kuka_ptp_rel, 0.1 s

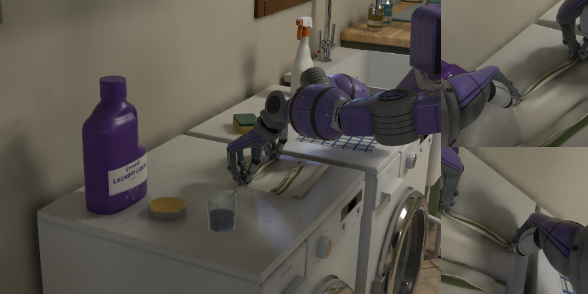R joints 22 42 10 125 17 -98 55, 415 -400 868, -2 3 -100, 69 -72 -3, 0, tips 15 42 124, 22 52 126, 9 53 126, -12 47 122. L joints 102 -20 -94 48 -118 50 -150, 531 -274 867, -2 2 -100, -70 72 3, 0, tips 15 -45 124, 22 -55 127, 6 -53 125, -13 -47 122. Torso joints 422. Camera 1045 1272 1545, -26 -90 -35, -96 27 1

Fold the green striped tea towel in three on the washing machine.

R: PTP_REL {A1 0.18, A2 0.12, A3 0.11, A4 -0.21, A5 0.19, A6 0.02, A7 -0.14}
R: SET_thumb({thumb_x -0.8, thumb_y -3.7, thumb_z 3.0})
R: SET_index({index_x 0.8, index_y 2.8, index_z 1.2})
R: SET_middle({middle_x 0.0, middle_y 1.0, middle_z 1.1})
R: SET_ring({ring_x 0.0, ring_y 1.1, ring_z 0.0})
L: PTP_REL {A1 -0.04, A2 -0.20, A3 0.04, A4 -0.45, A5 0.13, A6 -0.09, A7 -0.29}
L: SET_thumb({thumb_x -0.3, thumb_y 2.1, thumb_z 2.9})
L: SET_index({index_x 1.0, index_y -2.4, index_z 1.0})
L: SET_ring({ring_x 0.0, ring_y -2.1, ring_z 0.0})
